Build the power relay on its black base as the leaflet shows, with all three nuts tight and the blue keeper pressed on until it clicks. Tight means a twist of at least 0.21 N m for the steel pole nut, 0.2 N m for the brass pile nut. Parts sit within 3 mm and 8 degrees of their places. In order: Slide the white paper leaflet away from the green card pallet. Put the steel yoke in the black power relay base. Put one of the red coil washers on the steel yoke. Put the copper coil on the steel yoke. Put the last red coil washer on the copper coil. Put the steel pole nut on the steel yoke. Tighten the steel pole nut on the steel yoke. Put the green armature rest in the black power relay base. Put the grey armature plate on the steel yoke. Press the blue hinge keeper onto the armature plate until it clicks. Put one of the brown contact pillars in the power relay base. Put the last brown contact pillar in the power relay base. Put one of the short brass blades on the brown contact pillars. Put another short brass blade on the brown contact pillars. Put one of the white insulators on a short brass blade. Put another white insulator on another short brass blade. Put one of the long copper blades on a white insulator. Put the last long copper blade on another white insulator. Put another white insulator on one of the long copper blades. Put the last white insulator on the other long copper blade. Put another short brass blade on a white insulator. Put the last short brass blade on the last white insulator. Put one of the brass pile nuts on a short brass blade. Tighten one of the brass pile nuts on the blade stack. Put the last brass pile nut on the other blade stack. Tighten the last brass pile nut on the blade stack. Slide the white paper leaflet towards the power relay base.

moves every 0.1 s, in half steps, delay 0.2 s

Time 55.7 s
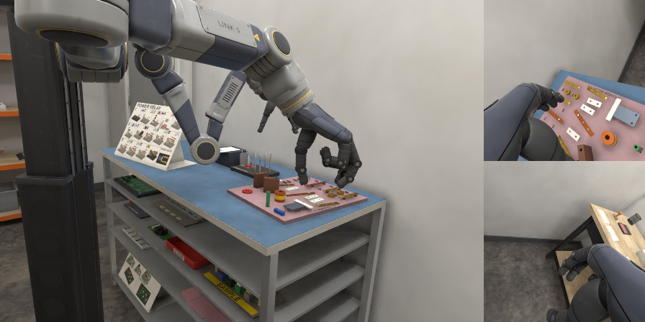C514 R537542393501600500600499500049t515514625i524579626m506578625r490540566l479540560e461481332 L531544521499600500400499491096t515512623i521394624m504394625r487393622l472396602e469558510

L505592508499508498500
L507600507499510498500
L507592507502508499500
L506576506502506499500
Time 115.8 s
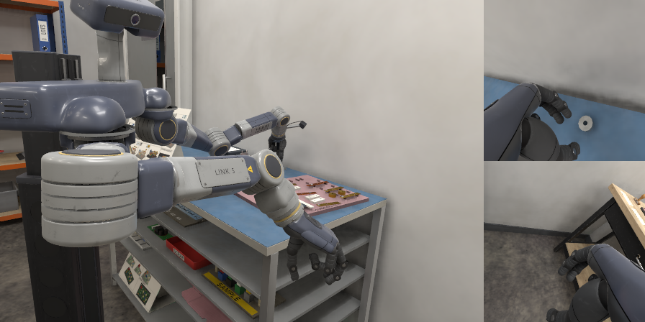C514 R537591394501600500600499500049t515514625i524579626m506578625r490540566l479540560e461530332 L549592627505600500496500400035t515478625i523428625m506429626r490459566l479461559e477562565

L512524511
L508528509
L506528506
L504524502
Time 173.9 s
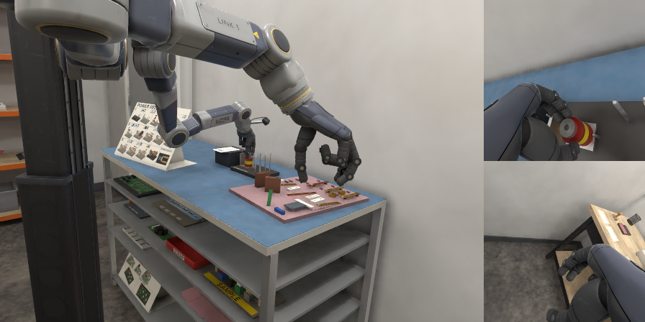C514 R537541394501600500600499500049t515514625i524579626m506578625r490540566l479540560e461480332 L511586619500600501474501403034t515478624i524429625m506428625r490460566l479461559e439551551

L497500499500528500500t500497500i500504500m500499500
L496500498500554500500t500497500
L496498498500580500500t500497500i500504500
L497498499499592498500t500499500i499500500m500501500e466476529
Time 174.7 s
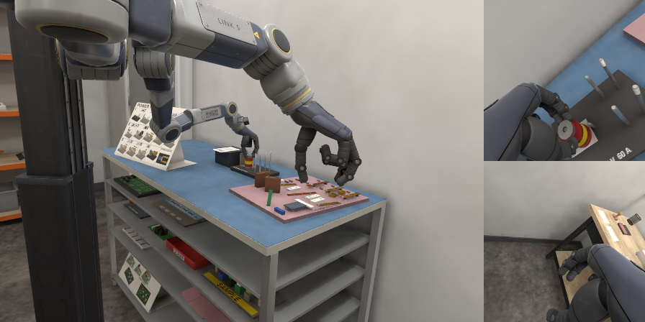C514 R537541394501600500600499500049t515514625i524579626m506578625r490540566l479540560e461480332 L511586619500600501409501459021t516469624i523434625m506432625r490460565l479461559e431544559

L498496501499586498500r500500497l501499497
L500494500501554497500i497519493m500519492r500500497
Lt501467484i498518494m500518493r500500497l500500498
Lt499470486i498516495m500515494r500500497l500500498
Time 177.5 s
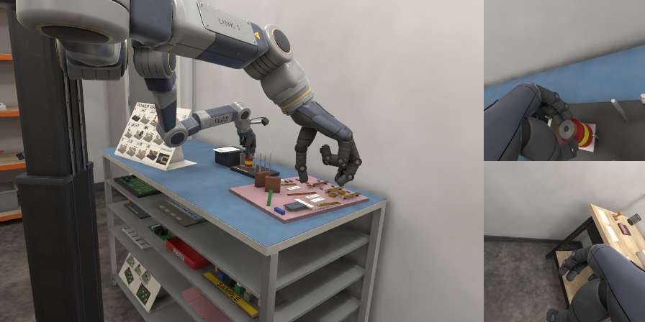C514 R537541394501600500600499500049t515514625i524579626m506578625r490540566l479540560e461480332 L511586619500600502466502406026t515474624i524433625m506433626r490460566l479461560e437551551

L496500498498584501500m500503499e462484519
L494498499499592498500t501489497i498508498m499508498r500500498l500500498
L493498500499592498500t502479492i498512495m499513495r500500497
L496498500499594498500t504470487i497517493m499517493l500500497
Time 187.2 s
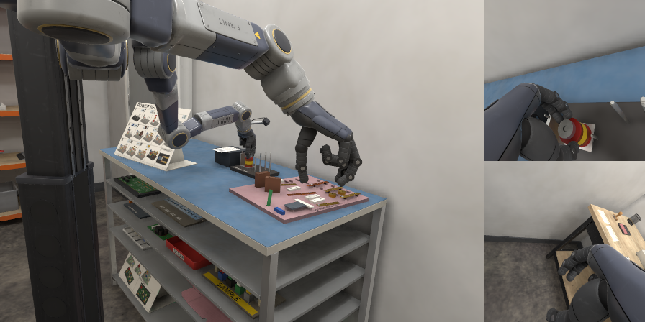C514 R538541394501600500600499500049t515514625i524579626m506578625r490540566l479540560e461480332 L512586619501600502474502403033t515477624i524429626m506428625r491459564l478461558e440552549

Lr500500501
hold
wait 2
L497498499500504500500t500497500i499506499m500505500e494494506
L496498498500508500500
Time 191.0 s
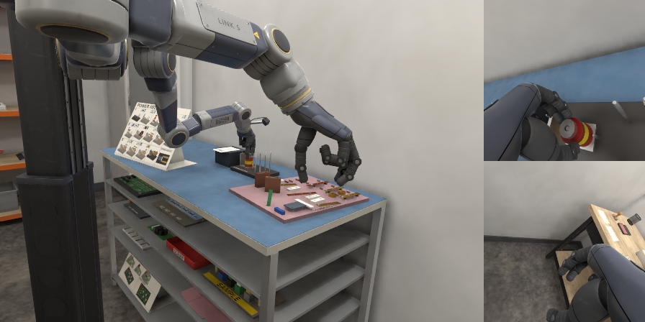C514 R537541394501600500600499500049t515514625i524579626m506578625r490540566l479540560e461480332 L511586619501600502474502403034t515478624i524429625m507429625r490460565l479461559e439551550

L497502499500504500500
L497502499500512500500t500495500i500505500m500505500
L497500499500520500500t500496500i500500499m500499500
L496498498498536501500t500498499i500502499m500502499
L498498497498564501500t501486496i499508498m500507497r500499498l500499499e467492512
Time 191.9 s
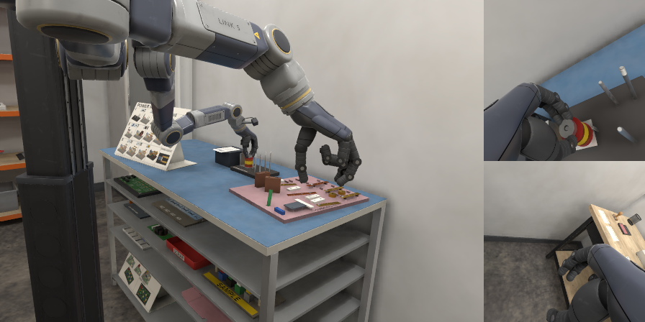C514 R537541394501600500600499500049t515514625i524579626m506578625r490540566l479540560e461480332 L511586619500600501426501433019t516468623i524435625m506434625r490460564l479461558e431548555

L496498500500592500500t502467484i497519493m499520491r500500497l500500498
L497500499499594498500t501475489i497515495m500516494r500500497l500500498
L498498501499580498500t500480492i498512496m501513495r500500497l500500498
L499498498499544498500t499483494i498509497m500511496l500499498
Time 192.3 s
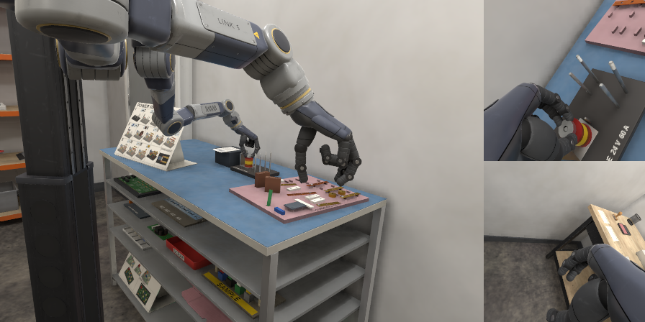C514 R537541394501600500600499500049t515514625i524579626m506578625r490540566l479540560e461480332 L511586619501600500400501507017t517467623i524436625m505434625r491460560l479460554e436537565

Lt499486495i498508498m500509497r500499497l500499498
Lt498491497i499504499m500507498l500499498
hold
Lt499488496i499506498m500508497r499499499l500499499
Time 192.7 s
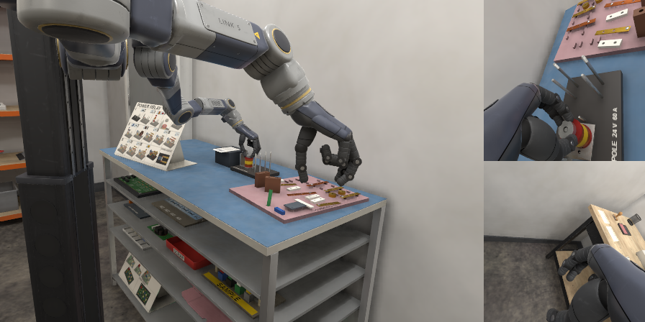C514 R537541394501600500600499500049t515514625i524579626m506578625r490540566l479540560e461480332 L511586620502600499403502526018t516468623i524436625m506434625r491460558l479459552e440533569

Lt500489497i499505499
L497498499500496500500t500495499i500502500m500503499r500499500
L497498499500488500500t500501500i500499500m500499500r501501500l500501500
L497500499501458502500t500502500i500498500m500498500e463530479
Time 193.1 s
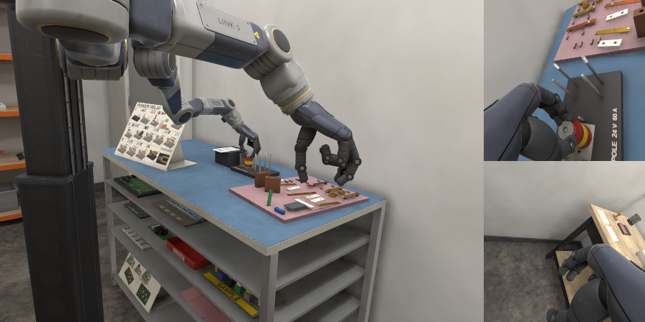C514 R537541394501600500600499500049t515514625i524579626m506578625r490540566l479540560e461480332 L511586619502600499403502525019t515469623i524437625m506434625r490459556l478458551e440533568

L496500498501422502500t500503500i500496500m500497500
L498500497500406500500t500504500i500496500m500496500e463566438
L499500498502404499500t500505500i500495500m500496500r499500503l500500501
L499500498502406499500t500505501i499496500r499501504l501501505
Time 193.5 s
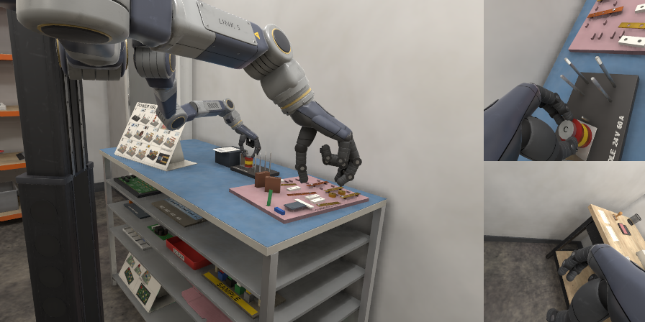C514 R537541394501600500600499499049t515514625i524579626m506578625r490540566l479540560e461480332 L511586619501600500403501475026t515472624i524432625m506430625r491460557l478459551e432543560

L501500497500406500500m500498500r499500507l501501504
L502498499500404500500i500499500m500501500r500500505l500501503
L500496500501402502500l501502503
L500496500501426502500r500500502
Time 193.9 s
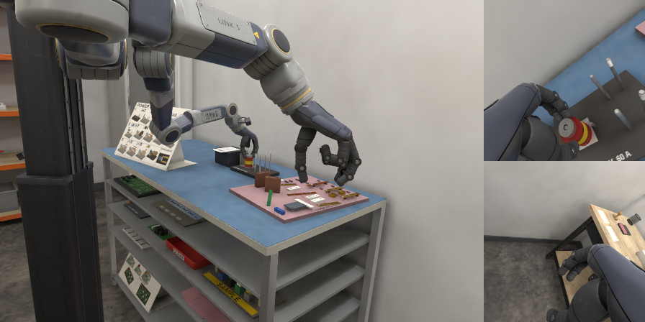C514 R537541394501600500600499500049t515514625i524579626m506578625r490540566l479540560e461480332 L511586619501600500437501423034t515477624i523429625m506427625r490460562l479460555e434551551

L499498498503468501500r500500502l501501502
Ll500500501
Lr500500501
Ll500499501
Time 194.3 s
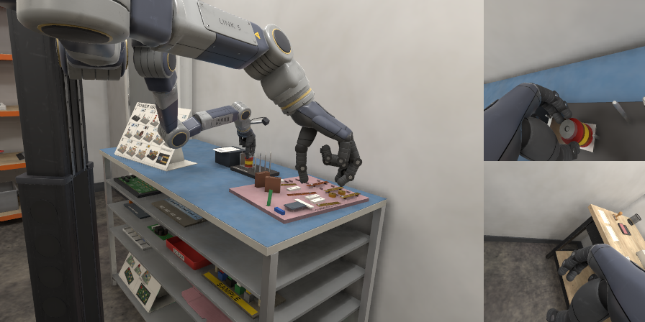C514 R538541394500600500600500500049t515514625i524579626m506578625r490540566l479540560e461480332 L511586619501600502474502403034t515477625i524429625m506428625r490460565l479462558e439552549

Lr500500501
L498500501t500495500i500505500m500505500l500499501
L498500501498502501500
L498500501497508499500t500495500i500505500m500505500l500500501
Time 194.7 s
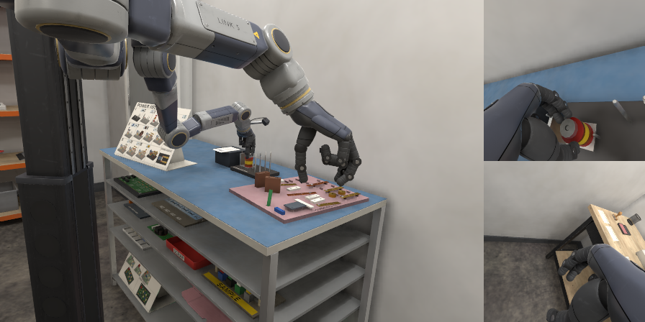C514 R537541394501600500600499500049t515514625i524579626m506578625r490540566l479540560e461480332 L511586619500600502474502404032t515477625i524429625m507429625r490460566l479461559e439552550

L498500501499518498500t500495500i500505500m500505500
L497500499500532500500t501490497i499505499m500505498r500500499l500500499
L498498497500558500500t502476491i498511496m499511495r500500497l500500498
L498500497500582500500t504464483i497518493m499516492l501500497e463490516
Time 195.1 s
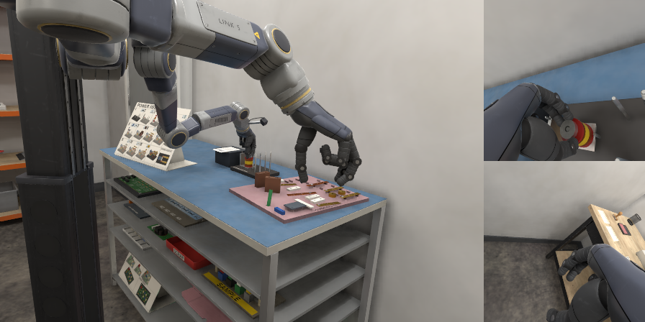C514 R537541394501600500600499500049t515514625i524579626m506578625r490540566l479540560e461480332 L511586619500600501455501411021t516470624i524434626m506435625r490460566l479461559e438552550

L496498498499592498500t503469486m499515493r500500497
L496498498499592498500t502477491i498517495m500512495r500500497l501499497
L501498497500594500500t501477491i498519494m500513495r500500497
L500498496500594500500t502474490i497519494m500514495r500500497l500500498
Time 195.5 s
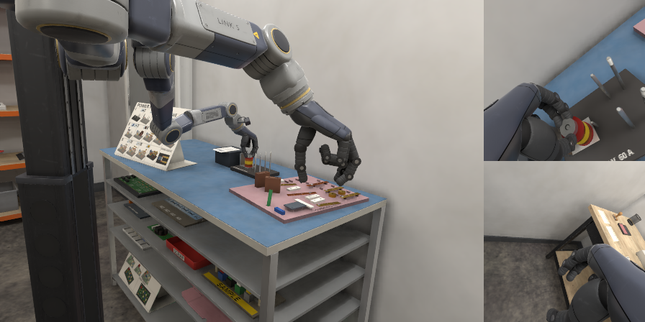C514 R537541394501600499600499500049t515514625i524579626m506578625r490540566l479540560e461480332 L510586620501600501409501459018t516467623i524433625m506436624r490460562l479461556e431547556

L498500494499594498500t503473488m500514494r500500497l500500498
L498500494499586498500t503474489m500513494l500500498
L497498492499552498500t502482494i498514496m500509497r500499497l500499498
L497498492t502486496i499511497m500507498l500499498
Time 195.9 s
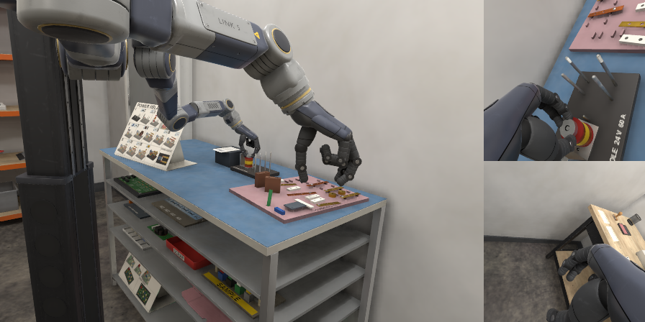C514 R538541394501600499600499500049t515514625i524579626m506578625r490540566l479540560e461480332 L511586620502600500403502523018t514468623i523434625m506436624r491460559l479460553e439535567

Lt502485495
Lm500507497r499499499l500499499
Lt503486496i499510497
L498496497500500500500t503485496r499499499l500499499
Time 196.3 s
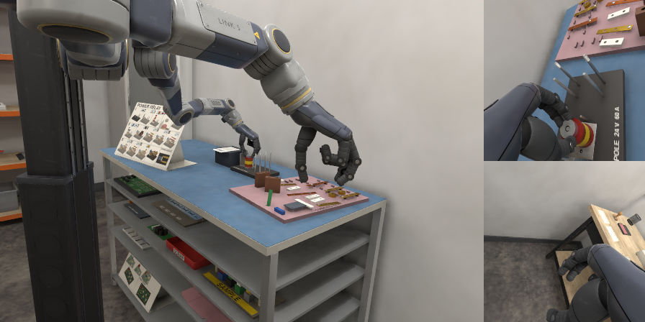C514 R537541394501600499600499499049t515514625i524579626m506578625r490540566l479540560e461480332 L511586620502600500403502525019t514469623i524434625m506436625r490459557l479459551e441533568

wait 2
Lt503485495r500498499
L498498497500500500500
hold
L498496497
hold
Lt503486496m500506498
L497498495500496500500t501494498i499504499m500503499
L497498495498490501500t500501500i500499500m500499500
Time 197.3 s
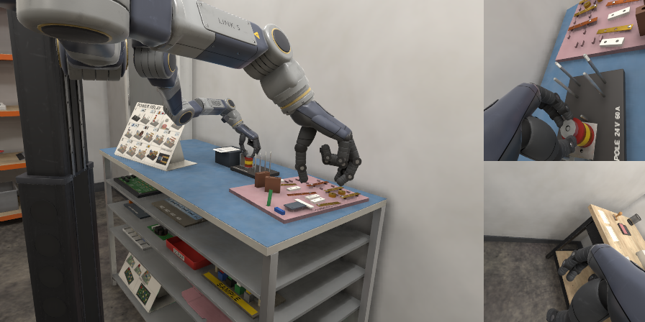C514 R537541394501600499600499500049t515514625i524579626m506578625r490540566l479540560e461480332 L511586621502600500403502525019t515469624i524434625m506436625r490457555l478458550e441533568

L496500493498462504500t500502500i500498500m500498500
L495500496499426503500t501503500i500497500m500497500
L497500495500406500500t501503500i500496500m500497500
L497500495502404499500t501505500i500496500m500496500r500501502l500501501
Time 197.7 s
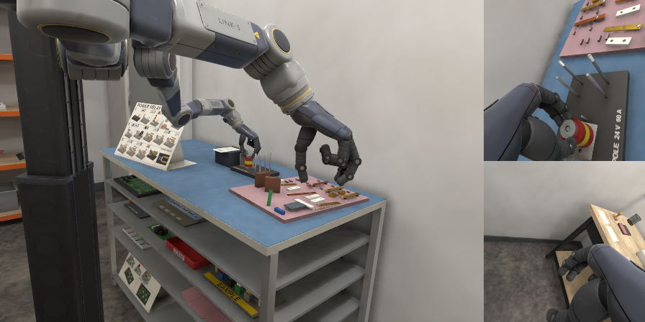C514 R537541394501600499600499500049t515514625i524579626m506578625r490540566l479540560e461480332 L511586620501600500400501504023t514471624i524433625m506433625r490457555l478458550e435540563

L498500497502404499500t500505500m500497500r500502506l501502505
L502500499500404500500m500497500r500502504l500502504
L502500499500404500500r500500505l501501506e525520477
L502500499501404502500r500501505l500501504
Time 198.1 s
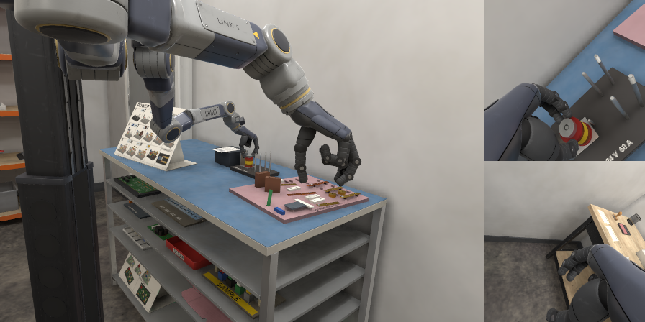C514 R537541394501600500600499500049t515514625i524579626m506578625r490540566l479540560e461480332 L510586619501600500423501436032t515476624i524429625m506429625r490459559l478460553e433550552

L500496500503424501500m500501500l501500504
L498496501503462501500r500501503l500500502
Lr500500502
Ll500500501
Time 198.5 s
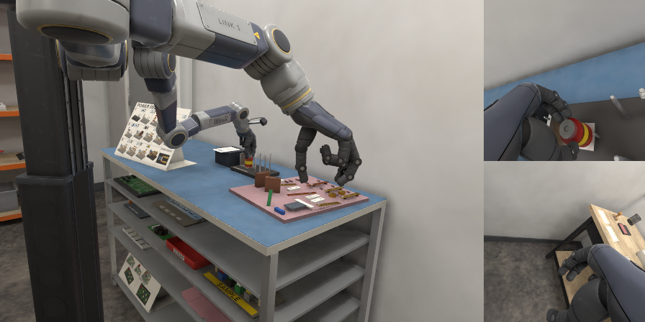C514 R538541394501600500600499500049t515514625i524579626m506578625r490540566l479540560e461480332 L511586620501600502474502403034t514477624i524428625m507428625r490460565l479461559e439552550

hold
L497500499500502500500t501497501i500505500m500505500
L499500498500506500500
L498500497498514501500t500496500i500505500
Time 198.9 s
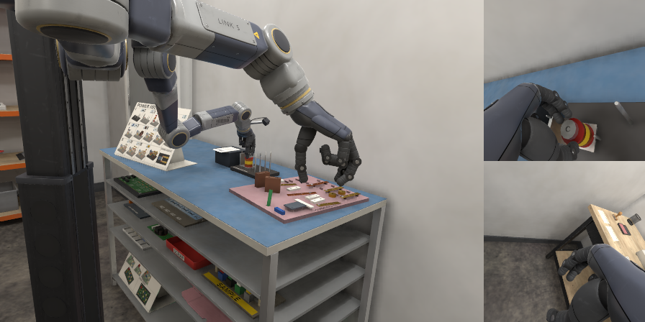C514 R537541394501600500600499500049t515514625i524579626m506578625r490540566l479540560e461480332 L511586620500600502474502403033t515477624i524429625m507429625r490460566l478461560e440552550

L496500498500520500500t500495500i499505500m500505500
L497500499499540498500t500496499i499502499m500501499
L499500498497570499500t501484496i498508498m499507498r500500498l501500498e467490512
L498500497500588500500t503472489i498516495m499513495r500500497l501500497
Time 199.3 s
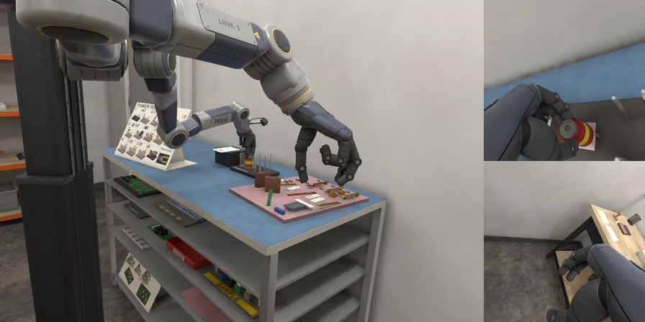C514 R537541394501600500600499500049t515514625i524579626m506578625r490540566l479540560e461480332 L511586620500600502462502408024t515472624i524433626m507435625r490460566l478461560e437552550

L496498498500594500500t505464483i498521493m499518492
L496498498499594498500t505465483i497522492r500500497l501500497
L498498497499594498500i497523492m500518492r500500497
L498498497499594498500t503471487i496521493m500516493l500500498
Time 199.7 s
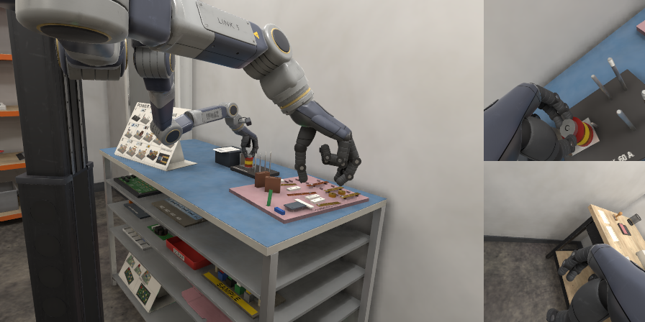C514 R537541394501600500600499500049t515514625i524579626m506578625r490540566l479540560e461480332 L511586620500600501413501450017t515467623i525433625m505436624r490460563l479461557e432546557

L498500497500596500500t501478491i497516495m500512495r500500497l500500498
L500498496500574500500t501483494i497513496m500509496l500500498
L498498494497534499500t500488496i498510497m501506498r500499497l500499498
Lt500493498i499507498m501504499r500499497l500499498
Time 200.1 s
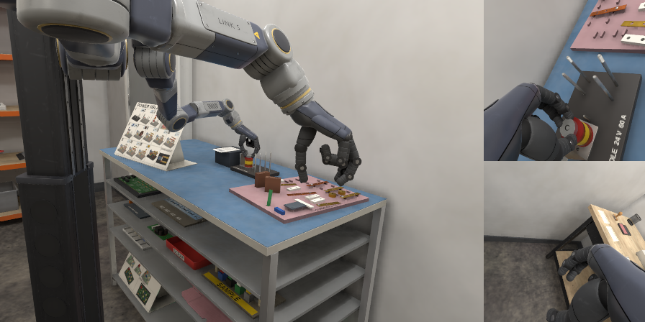C514 R537541394501600499600499500049t515514625i524579626m506578625r490540566l479540560e461480332 L511586620501600501402501517017t516468623i524434625m505437624r490460560l479461554e440534568

L497498495500502500500t500490497i498508498m501505498l500499498
Lt502485495i498510497m500508497r500499498
Lt502480493i498513496m500510496l500499499
L498496497500500500500t503479493m500511496r499499499
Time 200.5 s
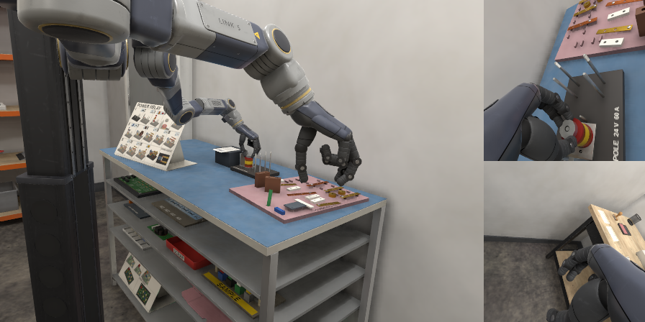C514 R537541394501600499600499500049t515514625i524579626m506578625r490540566l479540560e461480332 L511586620502600500403502526019t515469623i524434625m506436625r490459557l479459552e441533568

Lr499498499
Li497513496
hold
L498498497500498500500t502487496i498508498m500506497
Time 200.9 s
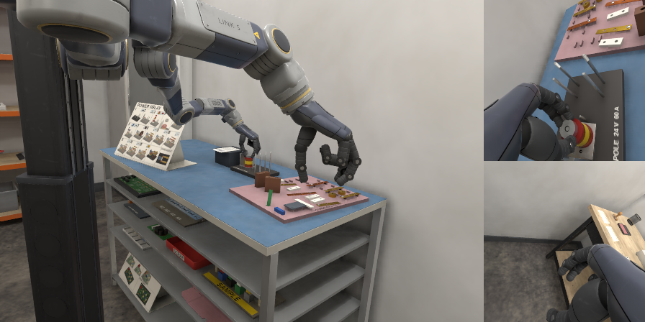C514 R537541394501600499600499500049t515514625i524579626m506578625r490540566l479540560e461480332 L511586620502600500403502526018t515468623i525435625m505436625r490457556l478459551e441533568

L497496495500492500500t500498500i500501500m500501500r500501500
L497498495499474503500t500501500i500499500m500499500
L497500495499440503500t500503500i500498500m500498500
L497500495500412500500t501503500i500496500m500497500
